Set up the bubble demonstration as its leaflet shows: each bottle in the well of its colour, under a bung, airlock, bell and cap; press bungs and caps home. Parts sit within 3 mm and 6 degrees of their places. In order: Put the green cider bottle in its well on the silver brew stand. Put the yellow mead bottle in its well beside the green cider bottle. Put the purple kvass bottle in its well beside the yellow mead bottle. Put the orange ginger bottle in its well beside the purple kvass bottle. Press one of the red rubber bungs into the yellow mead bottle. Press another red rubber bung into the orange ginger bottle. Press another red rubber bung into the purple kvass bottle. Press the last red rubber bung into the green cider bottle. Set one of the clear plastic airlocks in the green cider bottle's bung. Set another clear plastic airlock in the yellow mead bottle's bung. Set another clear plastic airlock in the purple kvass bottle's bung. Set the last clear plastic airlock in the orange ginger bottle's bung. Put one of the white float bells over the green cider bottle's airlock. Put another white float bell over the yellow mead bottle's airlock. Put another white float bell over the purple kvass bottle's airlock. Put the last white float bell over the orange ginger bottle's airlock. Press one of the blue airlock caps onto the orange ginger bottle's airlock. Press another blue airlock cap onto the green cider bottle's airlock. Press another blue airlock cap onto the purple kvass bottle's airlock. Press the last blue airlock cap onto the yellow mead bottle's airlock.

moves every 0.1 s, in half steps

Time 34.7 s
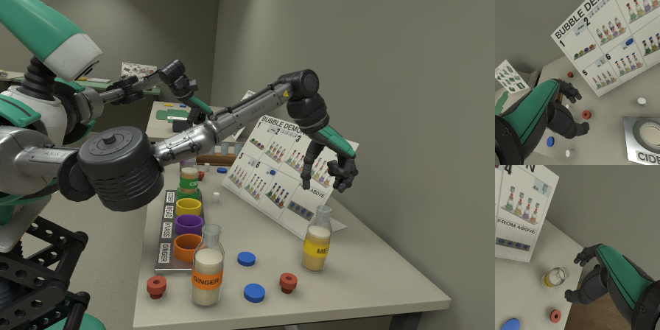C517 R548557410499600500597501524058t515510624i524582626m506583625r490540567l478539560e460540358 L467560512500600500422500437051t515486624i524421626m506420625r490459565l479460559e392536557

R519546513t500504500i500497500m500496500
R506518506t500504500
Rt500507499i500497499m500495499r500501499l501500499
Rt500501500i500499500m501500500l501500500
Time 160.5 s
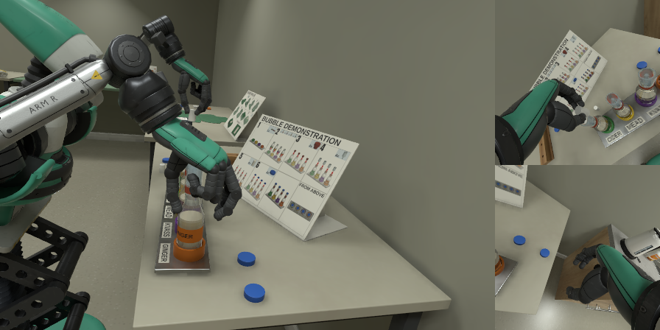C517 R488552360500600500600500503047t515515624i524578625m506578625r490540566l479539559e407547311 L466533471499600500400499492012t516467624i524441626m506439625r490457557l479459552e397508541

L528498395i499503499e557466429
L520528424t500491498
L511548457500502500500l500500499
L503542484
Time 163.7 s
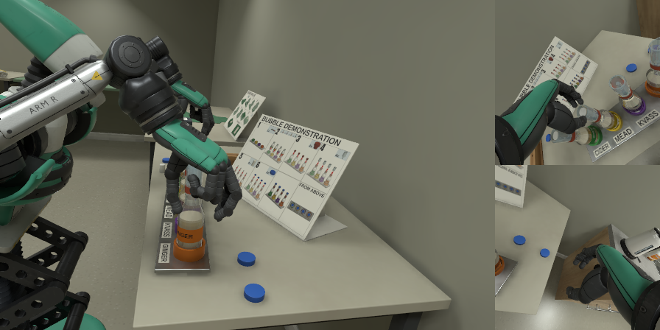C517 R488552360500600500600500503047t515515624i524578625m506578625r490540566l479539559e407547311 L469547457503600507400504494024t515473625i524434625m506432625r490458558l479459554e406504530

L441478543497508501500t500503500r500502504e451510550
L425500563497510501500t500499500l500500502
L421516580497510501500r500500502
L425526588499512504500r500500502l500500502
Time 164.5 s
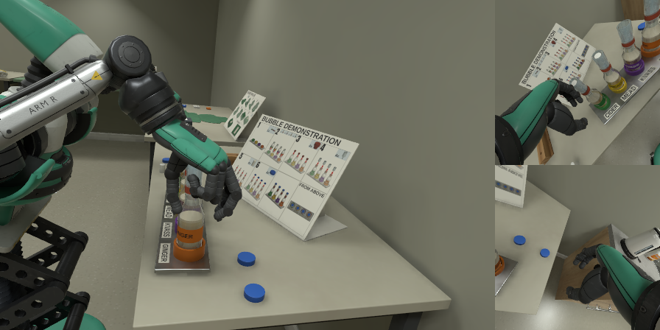C517 R488552360500600501600500503047t515515624i524578625m506578625r490540566l479539559e407547311 L444551488503600504400502510032t515477625i524430625m506430625r491460565l478460559e375527559

L469532606499512502500
L472532605499510502500
L476532604499510504500
L478532605499512504500e417570488
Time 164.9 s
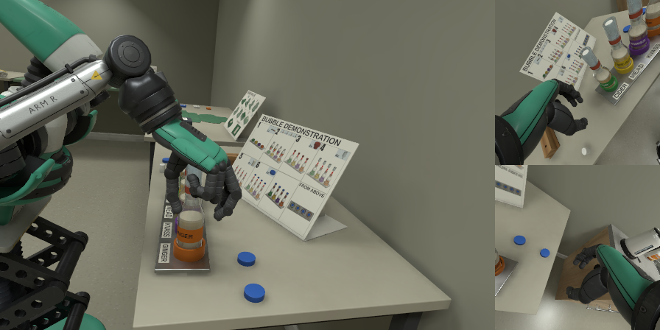C517 R488552360500600501600500503047t515515624i524578625m506578625r490540566l479539559e407547311 L438558510502600502402501517032t515477625i524430625m506430625r491460566l478460559e354545562

L479538603499512502500e426568481
L476548598499510502500e432562476
L476560587499510502500e440554472
L474574575499508502500e439546468
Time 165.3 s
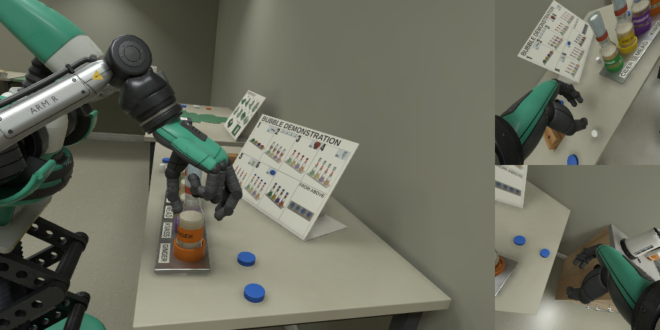C517 R488552360500600500600500503047t515515624i524578625m506578625r490540566l479539559e407547311 L435566528501600500403501524032t515477625i524430625m506430625r491460566l478460559e339558558

L478590558500506500500e444544466
L485598543502504501500e450536468
L491592525e461524473
L493578513e471514479
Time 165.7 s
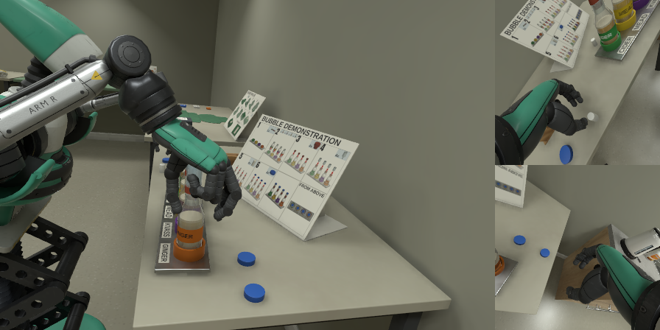C517 R488552360500600500600500503047t515515624i524578625m506578625r490540566l479539559e407547311 L431584539500600500404500528032t515477625i524430625m506430625r491460566l478460559e329565551

L497548503
hold
L500502500
L500500500
hold
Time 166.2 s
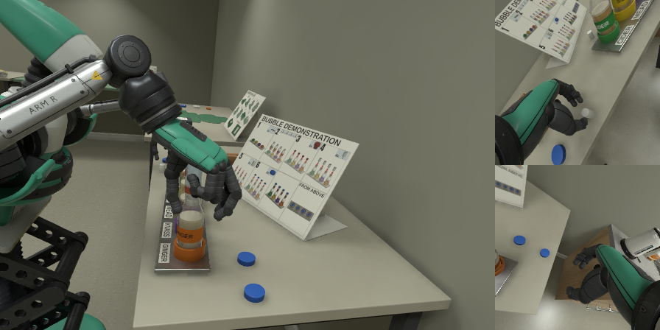C517 R488552360500600500600500503047t515515624i524578625m506578625r490540566l479539559e407547311 L431593540500600501404500528032t515477625i524430625m506430625r491460566l478460559e327566550

hold
L498510499
L497522497t500496500i499503500m500503500
L497528497t500494500i499506500m500505500
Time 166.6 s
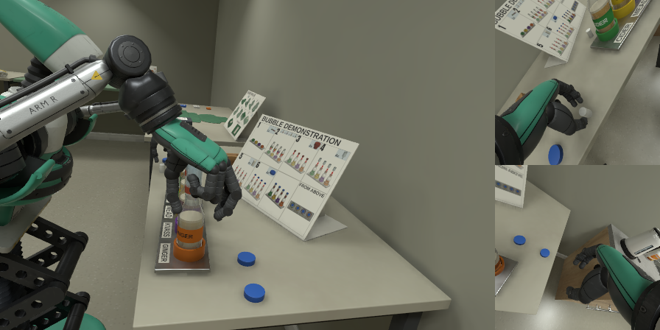C517 R488552360500600500600500503047t515515624i524578625m506578625r490540566l479539559e407547311 L430596540500600501404500528028t515475625i524432626m506432625r491460566l478460559e326566549

L498524499t500494500m500505500
L499516502t500495500i500506500m500505500
Lt500495500i500506500m500505500
L500502500t500495500i500506500m500505500
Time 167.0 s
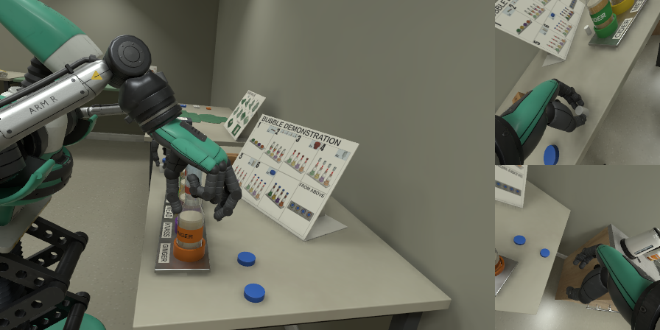C517 R488552360500600500600500503047t515515624i524578625m506578625r490540566l479539559e407547311 L430599540500600501404500528016t515469625i524439626m506438626r491460566l478460559e325566549

Lt500499500i500502500m500505500
Lt500495498i500502499m500501499
Lt501491497i499504498m500502498r499500498l501500498
Lt501489497m500503498r500500497
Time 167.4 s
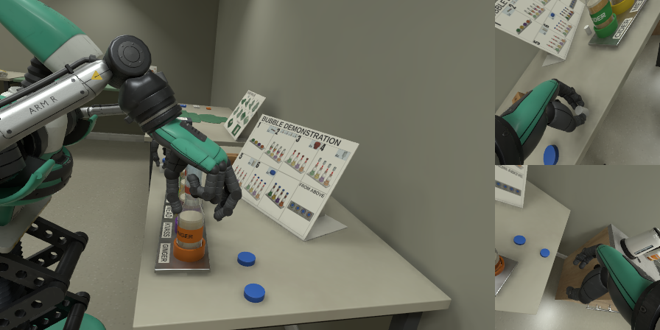C517 R488552360500600500600500503047t515515624i524578625m506578625r490540566l479539559e407547311 L430599540500600501404500528013t515468624i524440625m506439625r490460565l479460558e325566549

Li499505499r500500497l501500497
Lt500491498r500500497
L500498500t500492498r500500497l500500498
L500488500i499505498r500500497l500500498
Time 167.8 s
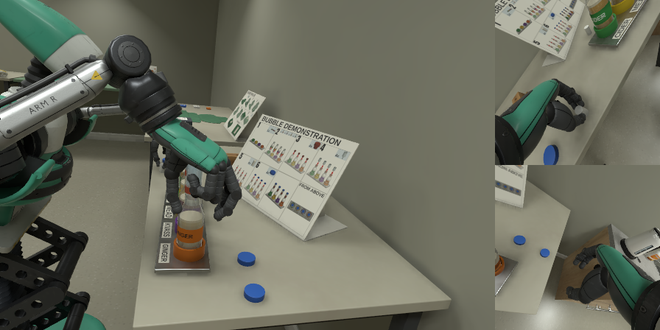C517 R488552360500600500600500503047t515515624i524578625m506578625r490540566l479539559e407547311 L430599540500600501404500528013t515467624i524440626m506439625r490460561l479460555e325566549

L500478500
L500466500r500499497l500499498e509504505
L500462500
L500474500r500499498l500499498
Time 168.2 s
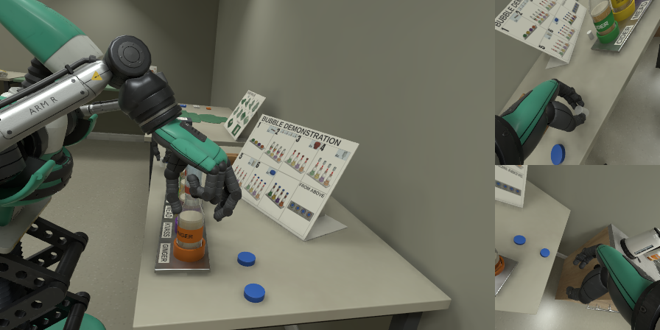C517 R488552360500600500600500503047t515515624i524578625m506578625r490540566l479539559e408548311 L430592540500600501404500528013t515467624i524440625m506439625r490459558l479459553e326566549

L500488500
Lr499499498l500499498
hold
L500494500
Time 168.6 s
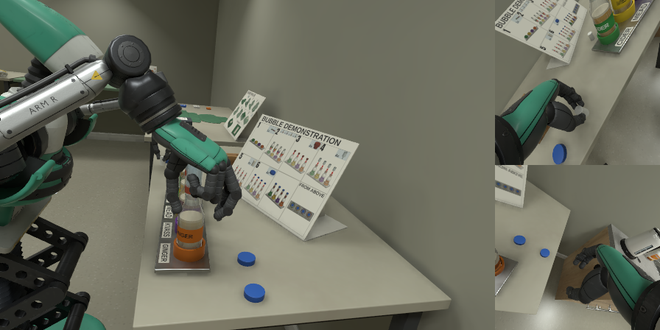C517 R488552360500600500600500503047t515515624i524578625m506578625r490540566l479539559e408548311 L430591540500600501404500528013t515467624i524440625m506439625r490458556l478458551e327566550

L502468494
L503436486
L511414470500502500500
L517410451e554472534
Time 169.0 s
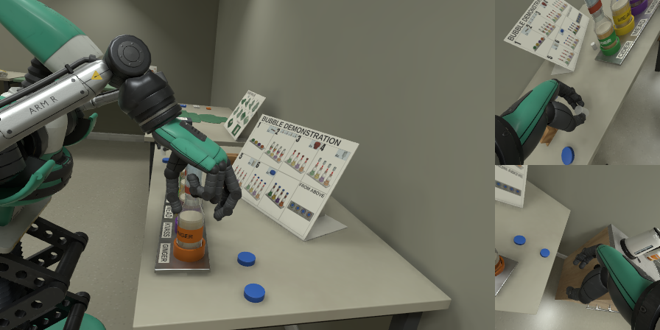C517 R488552360500600500600500503047t515515624i524578625m506578625r490540566l479539559e408548311 L431581537500600501404500528013t515467624i524440625m506439625r490458556l478458551e331563553

L524420432
L525432418
L524448409
L522454402
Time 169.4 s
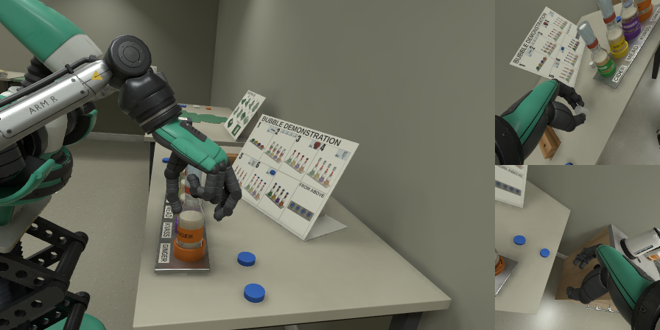C517 R488552360500600500600500503047t515515624i524578625m506578625r490540566l479539559e407547311 L436565518500600501404500529013t515467624i524440625m506439625r490458556l478458551e343554559

L522460400
L521464397
L523466398
L523466398e586422496
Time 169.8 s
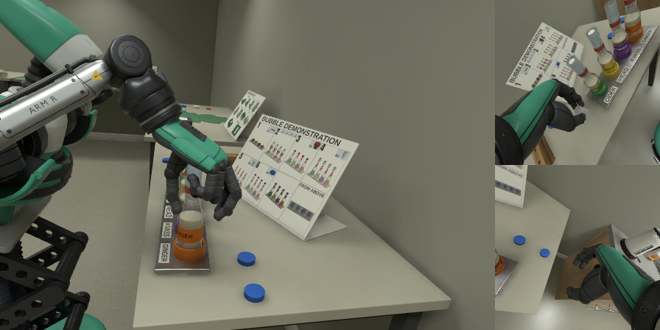C517 R488552360500600500600500503047t515515624i524578625m506578625r490540566l479539559e407547311 L440558497500600501404499529013t515467624i524440625m506439625r490458556l478458551e360541562

L525464399e588416484
L525462399e588414474
L527462399e590418462
L531462401e584422453
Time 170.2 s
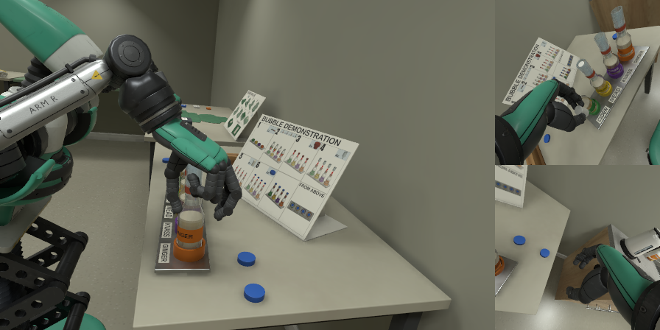C517 R488552360500600500600500503047t515515624i524578625m506578625r490540566l479539559e407547311 L445551479500600501404499529013t515467624i523440625m506439625r490458556l478458551e379523557

L534466402e581428444
L539466401e578432434
L545464403e575440427
L548462406t502492498r500499500e570448423
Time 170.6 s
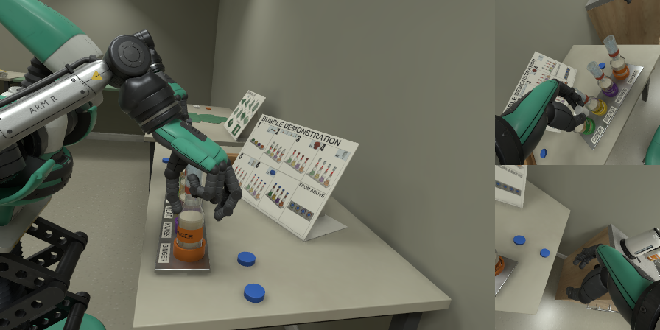C517 R488552360500600500600500503047t515515624i524578625m506578625r490540566l479539559e407547311 L454543456499600501404499529013t515467624i523440625m506439625r490458556l478458551e395508543

L554462413e564458421
L561466417e558466419
L570476421e556478418
L573486426e554488419
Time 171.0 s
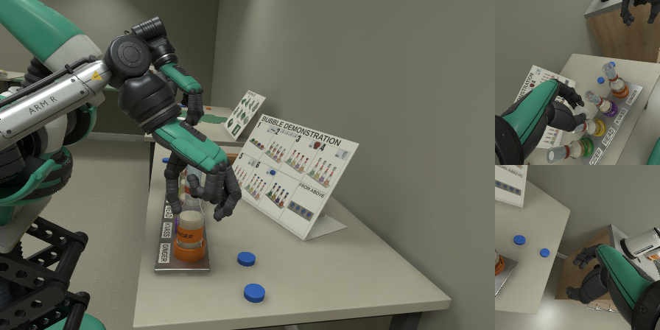C517 R488552360500600500600500503047t515515624i524578625m506578625r490540566l479539559e407547311 L466537439499600501404499529013t516467624i523440625m506439625r490457556l478458551e407501525

L562506445e542498441
L541524468
L521522488
L507510498
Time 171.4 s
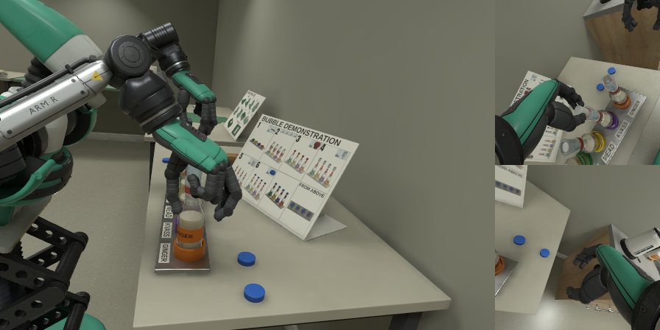C517 R488552360500600500600500503047t515515624i524578625m506578625r490540566l479539559e407547311 L474540432500600501404499529013t516467624i523440625m506439625r490457556l478458551e414501516

L504500501
hold
hold
hold
L497510501498500499500
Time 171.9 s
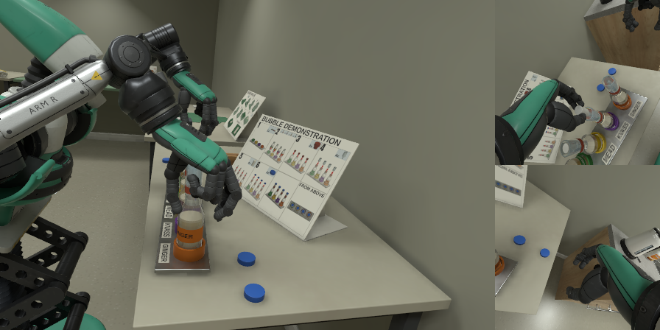C517 R488552360500600500600500503047t515515624i524578625m506578625r490540566l479539559e407547311 L474540432500600501404500529013t516467624i523440625m506439625r490457556l478458551e414502516

L497520501497500497500t500492498
L499528502
L502526501
L502520501
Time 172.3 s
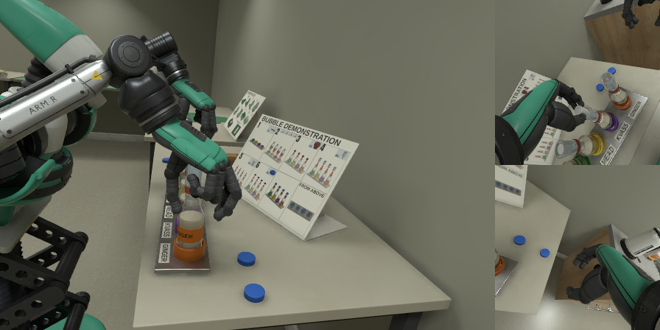C517 R488552360500600500600500503047t515515624i524578625m506578625r490540566l479539559e407547311 L474545432501600499404502529013t516467624i523440625m506439625r490457556l478458551e415503518

L503510499
hold
L498500499
hold
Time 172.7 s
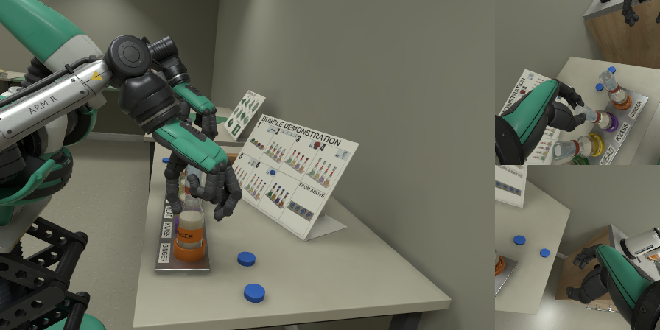C517 R488552360500600500600500503047t515515624i524578625m506578625r490540566l479539559e407547311 L474547432501600499404501529013t516467624i523440625m506439625r490457556l478458551e415504518

hold
hold
L501498498t500494498i500503499
L501500498t500498500i500501500m500501500
Lt500501500i500499500m500499500
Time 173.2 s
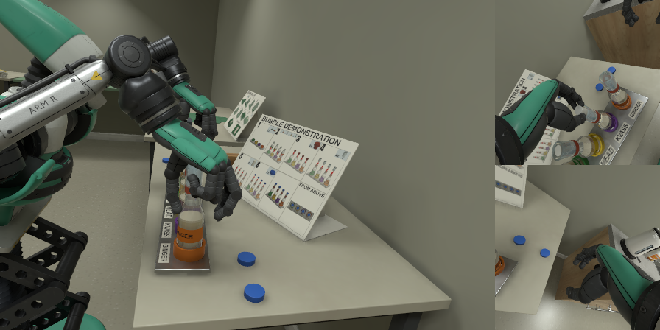C517 R488552360500600500600500503047t515515624i524578625m506578625r490540566l479539559e407547311 L474547432501600499404502529013t516467624i524440625m506439625r490457556l478458551e415504518

L498502499t500501500i500499500m500499500
Lt500502500i500498500m500498500
Lt500502500i500497500m500497500
L501496503t500505500i500494500m500494500r500501501l500501501
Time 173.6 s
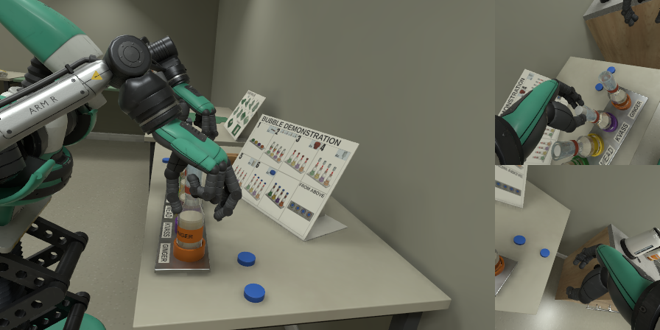C517 R488552360500600500600500503047t515515624i524578625m506578625r490540566l479539559e407547311 L474547432501600499404502529018t515470625i524438626m506436625r490457556l478458551e415504518

L511482512500506500500t500507500i500492500m500493500r500503503
L523472525500512500500r500502506l501502505
L540492544500524500500l501501503e504526531
L552526558500532500500r500500503l501501505
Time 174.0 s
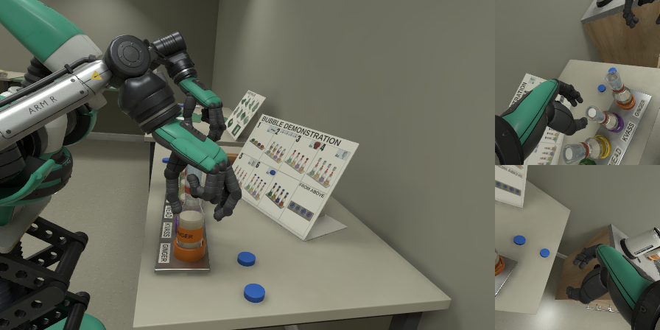C517 R488552360500600500600500503047t515515624i524578625m506578625r490540566l479539559e407547311 L477543435501600499406501534031t515476625i524430626m506430625r490460561l478460554e416506521

L553552572500538500500r500500502l500501504
L549564579500538500500r500500502l500501504
L539570582502538501500r500500502
L526572583502536501500r500500502e493564550
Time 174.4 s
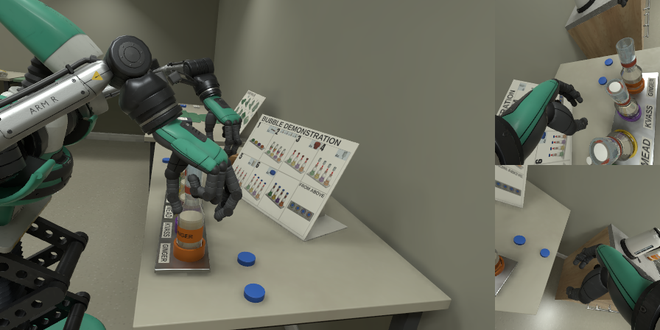C517 R488552360500600500600500503047t515515624i524578625m506578625r490540566l479539559e407547311 L489556452500600500420501560032t515477625i524430626m506429625r490460564l478461559e417520533

L515568584500538500500r500500502e485562550
L508564587500538500500e479560548
L499570587500536500500
L492572582500536500500
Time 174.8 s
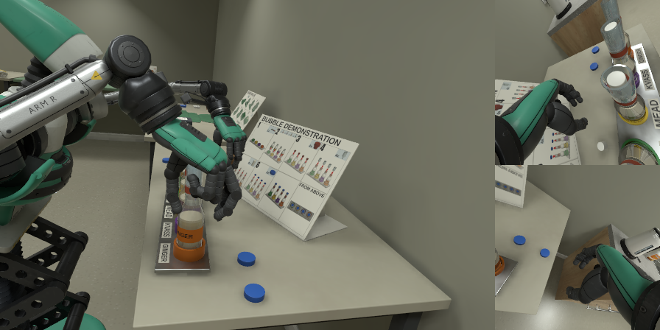C517 R488552360500600500600500503047t515515624i524578625m506578625r490540566l479539559e407547311 L491570469500600500438501579032t515477625i524430626m506429625r490460566l478461560e414533542

L484578577502534501500
L480578569502532501500
L481576553502524501500e478538522
L486570533500516500500e485528514
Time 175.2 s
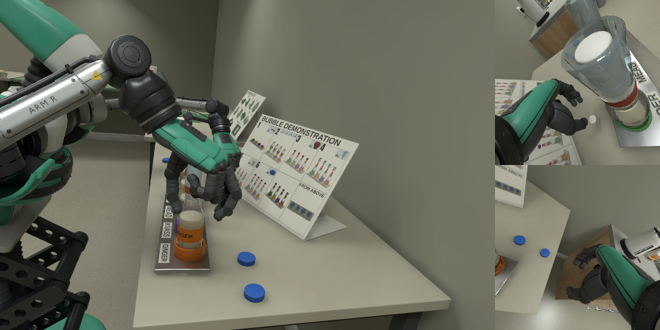C517 R488552360500600500600500503047t515515624i524578625m506578625r490540566l479539559e407547311 L488586483500600500457500590032t515477625i524430626m506429625r490460566l478461560e409544549

L491544514500508500500
L496520505
hold
hold
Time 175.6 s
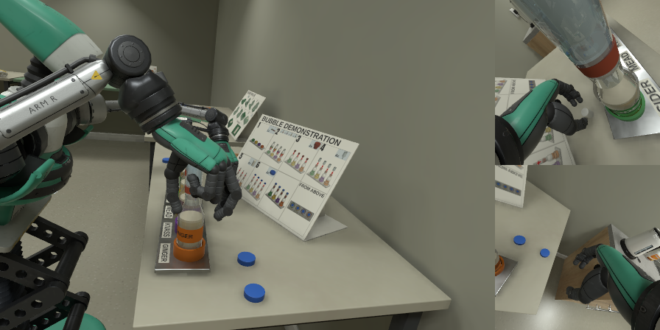C517 R488552360500600500600500503047t515515624i524578625m506578625r490540566l479539559e407547311 L487592485500600500460500592032t515477625i524430626m506429625r490460566l478461560e407546550

hold
L501512496
L501524496t500496500i500503500m500503500
L501530498t500494500i500506500m500505500
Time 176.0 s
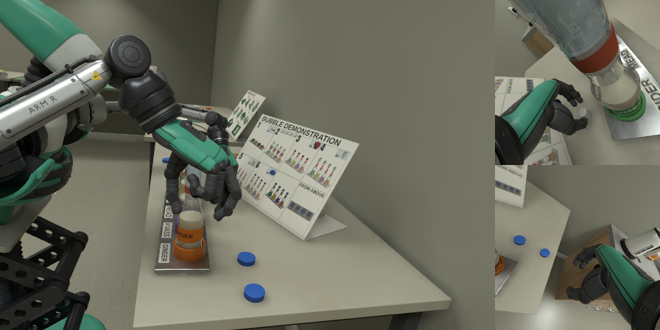C517 R488552360500600500600500503047t515515624i524578625m506578625r490540566l479539559e407547311 L487595484500600500460500592031t515476625i524431626m506430625r490460566l478461560e408547549

L500526500t500494500m500505500
L500518500t500494500i500506500m500505500
L500508500t500495500i500506500m500505500
L500502500t500495500i500506500m500505500
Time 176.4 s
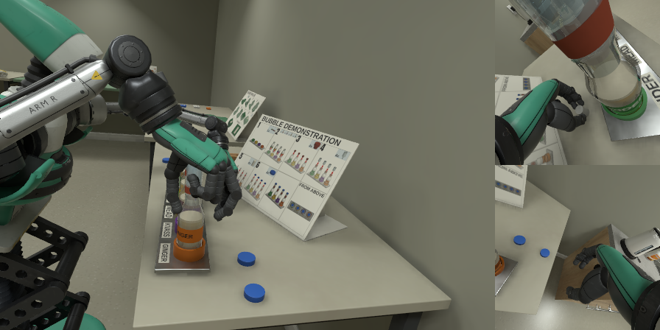C517 R488552360500600500600500503047t515515624i524578625m506578625r490540566l479539559e407547311 L488599485500600500460500592016t515469625i524438626m506437625r490460566l478461560e408548549

Lt500499500i500501500m500505500
Lm500506499
Lt500493498i499504499m500502499
Lt501488496i499506498m500502498r500500497l501499498
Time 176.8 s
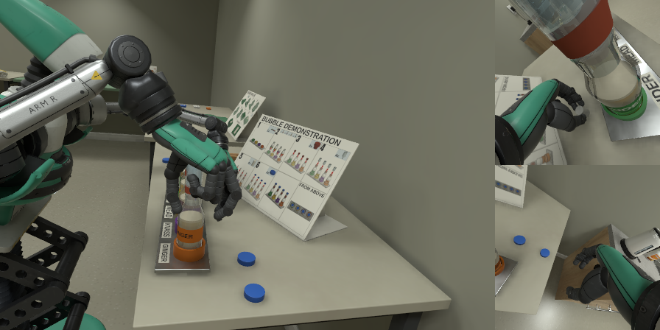C517 R488552360500600500600500503047t515515624i524578625m506578625r490540566l479539559e407547311 L488599485500600500460500592014t515468625i524440626m506440626r490460566l478461560e408549549

Lt500492498i499504499m500500499
Lt501492498i499505499m500502499r500500497l501500497
L500496500m500503499r500500497l500500498
L500488500l500500498
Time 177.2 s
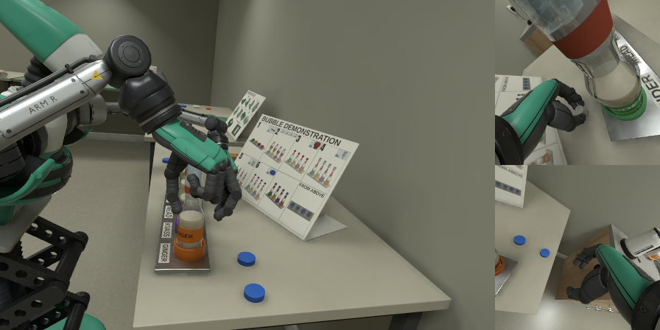C517 R488552360500600500600500503047t515515624i524578625m506578625r490540566l479539559e407547311 L488599485500600500460500592013t515468625i524439626m506439625r490460562l479461556e408549550

L500480500r500499498l500499498
L498468499
L500462500
L501472498r500499498l500499498
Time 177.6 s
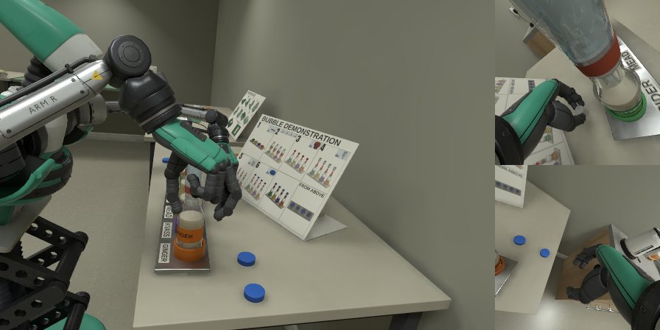C517 R488552360500600500600500503047t515515624i524578625m506578625r490540566l479539559e407547311 L488592485500600500460500592013t515468625i524440626m506439625r490459560l479460555e408547550

hold
hold
hold
L505468485500498500500e509480493
L513436469500494500500e519462483
